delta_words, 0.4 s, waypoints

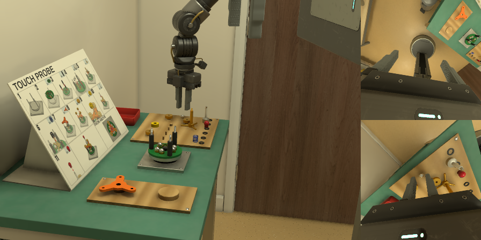R 25 546 1642, 0 100 0, 82 0 -58, 25. L 115 140 876, 0 100 0, -18 0 98, 110. Camera 592, 1 34 94, 100 -3 0

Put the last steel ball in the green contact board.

R down 30 L right 0 tipaway 0
